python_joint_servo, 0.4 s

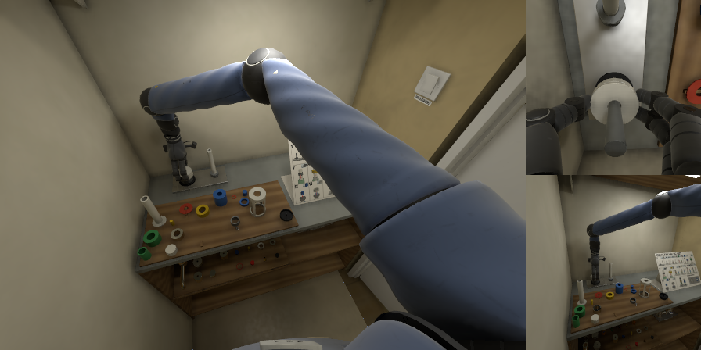R joints 97 -8 -117 59 -67 21 -20, 881 216 895, -1 4 -100, -100 1 1, 62, tips 0 -42 176, 15 42 178, -15 42 178. Torso joints 723. Camera 139 -17 1542, 70 -14 -70, -19 -98 0
arm.servo_j([1.696, -0.138, -2.039, 1.027, -1.172, 0.367, -0.343])
arm.gripper.move(0.062)
arm.move_thumb(0.000, -0.042, 0.176)
arm.move_index(0.015, 0.042, 0.178)
arm.move_middle(-0.015, 0.042, 0.178)
torso.move(0.723)

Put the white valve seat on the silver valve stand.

arm.servo_j([1.692, -0.138, -2.041, 1.024, -1.170, 0.366, -0.345])
arm.gripper.move(0.047)
arm.move_thumb(0.000, -0.028, 0.173)
arm.move_index(0.015, 0.031, 0.176)
arm.move_middle(-0.015, 0.031, 0.176)
